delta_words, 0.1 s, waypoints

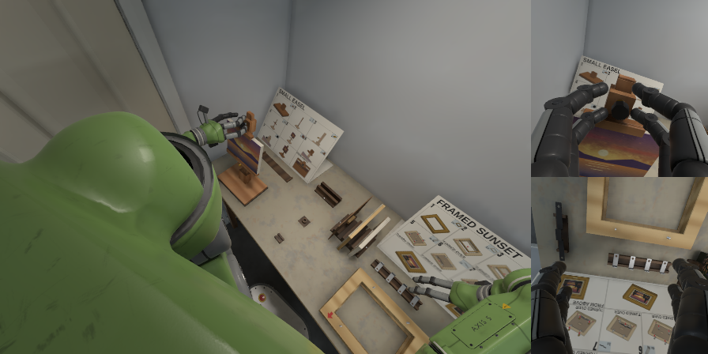R 495 672 29, 0 100 0, -75 0 66, 126, tips 18 -74 147, 18 74 147, -18 74 147, -18 -74 147. L -95 487 579, 73 18 66, 68 -27 -68, 28, tips 19 22 147, 18 -22 147, -18 -23 147, -18 23 147. Base. Head 42 55. Camera 853, 0 82 57, 100 0 0

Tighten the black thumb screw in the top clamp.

R right 0 tipaway 0i500500500 L left 4 down 4 away 8 tipnear 21 ccw 5 tipright 19 close 13t500493500i500506500m500507500r500493500 B500500500 E497500
